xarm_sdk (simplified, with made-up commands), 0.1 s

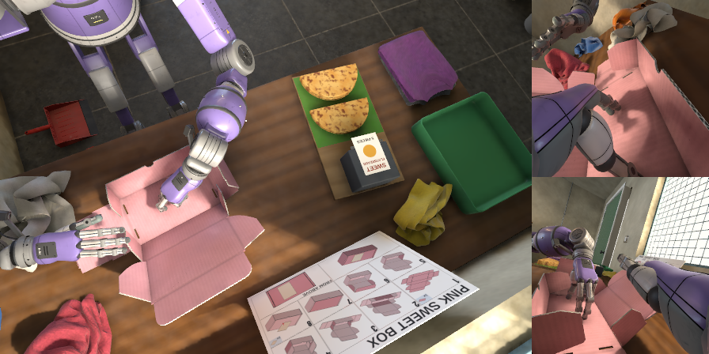R 558 -205 95, 1 67 -74, 50 64 59, 28, tips 56 104 74, 26 141 101, 4 154 102, -17 145 97. L 535 -18 14, 3 -3 -100, -18 98 -4, 96, tips 17 12 122, 24 -106 124, 7 -106 125, -10 -40 67. Base. Camera 776 39 843, -20 20 -96, 49 87 8
right.set_servo_cartesian([558.4, -205.2, 95.4, 141.7, -19.1, 156.8])
right.set_gripper_position(252)
right.move_thumb(56.2, 103.7, 74.3)
right.move_index(26.3, 140.7, 100.5)
right.move_middle(4.5, 153.6, 102.1)
right.move_ring(-17.5, 144.8, 97.4)
left.set_servo_cartesian([534.9, -18.4, 14.3, -177.9, 1.2, -169.6])
left.set_gripper_position(850)
left.move_thumb(16.9, 12.0, 122.1)
left.move_index(23.6, -105.5, 124.3)
left.move_middle(7.0, -106.3, 124.9)
left.move_ring(-9.8, -39.7, 66.7)
base.move(0.0, 0.0, 0.0)

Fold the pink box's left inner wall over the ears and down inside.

right.set_servo_cartesian([565.3, -189.0, 58.7, 140.7, -21.5, 161.2])
right.set_gripper_position(254)
right.move_thumb(55.9, 103.8, 74.2)
right.move_index(26.5, 143.4, 97.0)
right.move_middle(4.6, 153.0, 103.0)
right.move_ring(-17.3, 144.3, 97.8)
left.set_servo_cartesian([534.9, -15.1, -14.7, -182.4, -0.3, -169.1])
left.set_gripper_position(849)
left.move_thumb(17.6, 8.6, 123.2)
left.move_index(23.7, -106.5, 124.0)
left.move_middle(3.3, -108.7, 127.0)
left.move_ring(-9.8, -39.6, 66.7)
base.move(0.1, 0.1, 0.0)
